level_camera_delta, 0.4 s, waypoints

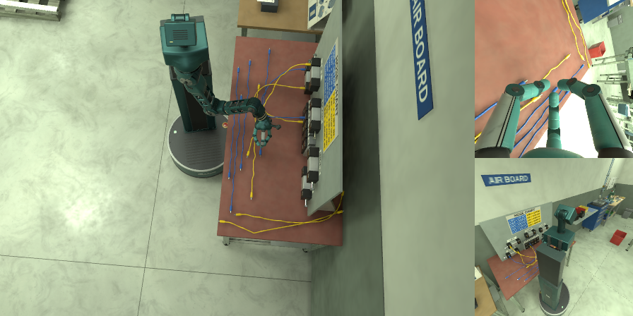R 188 1960 703, -3 67 -74, -88 -37 -30, 16, tips 0 -16 153, 14 8 152, -15 8 153. Base. Camera 2122, 3 95 30, 100 -3 0

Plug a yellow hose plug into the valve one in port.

R445616538496530500501t500499500i500500500m500499500 B500500500
